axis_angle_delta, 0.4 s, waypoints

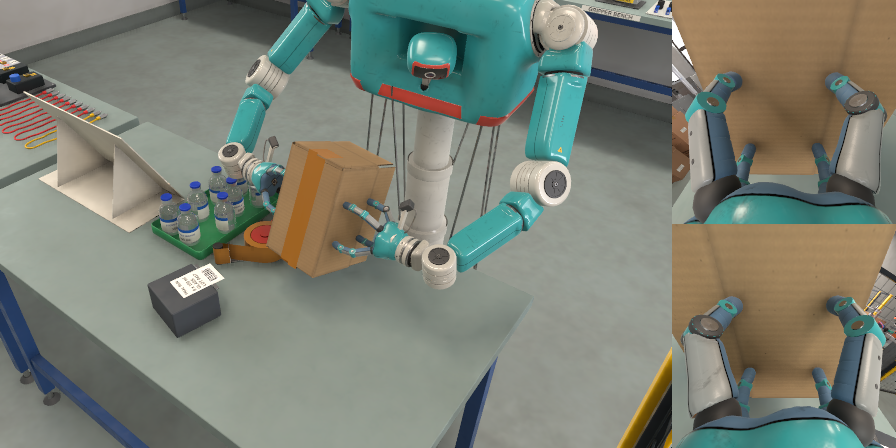R 426 -133 200, 11 99 0, 92 -10 -38, 111, tips 0 -62 123, 63 0 123, 0 62 123, -63 0 123. L 442 34 197, -10 -100 0, -92 9 38, 111, tips 0 62 123, 63 0 124, 0 -62 123, -61 0 123. Base. Camera 1299 558 969, -66 -44 -61, -56 83 1

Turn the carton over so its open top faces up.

right position: 0.4 1.6 0.1; rotation: 0.10 0.99 0.03 34.4; gripper: 11.0; thumb: 0.0 0.0 0.0; index: -0.1 0.0 0.0; middle: 0.0 0.0 0.1; ring: 0.2 0.0 0.1
left position: 0.1 0.5 0.1; rotation: 0.09 1.00 0.04 34.5; gripper: 11.1; thumb: 0.0 0.0 0.0; index: -0.2 0.0 0.0; middle: 0.0 0.0 0.0; ring: 0.0 0.0 0.0
base: 0.0 0.0 0.0
